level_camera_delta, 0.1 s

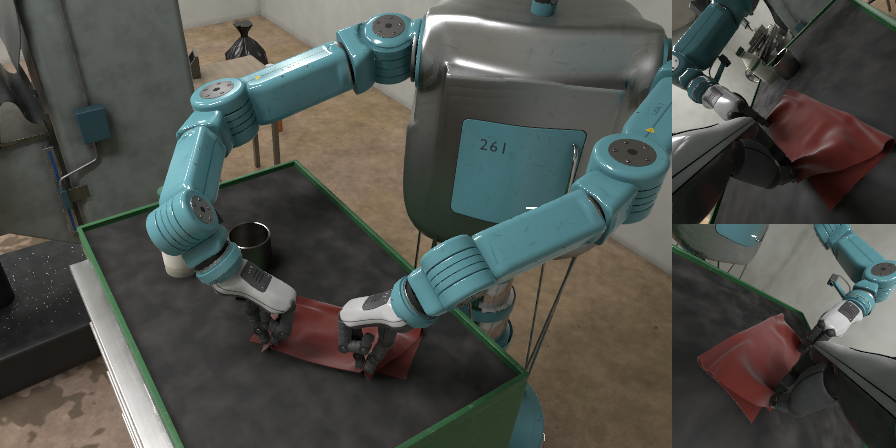R -91 660 597, -1 100 -3, 97 0 -24, 0, tips 15 37 125, 17 51 125, 7 43 64. L 42 660 552, -5 99 -12, 91 0 -41, 0, tips 15 -40 125, 16 -54 126, 7 -43 67. Camera 687, 0 61 80, 100 0 0

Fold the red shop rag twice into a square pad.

R502475508494500502500t501515495i502487495m500501499 L503474509495500501500t501490496i502511496m500500497
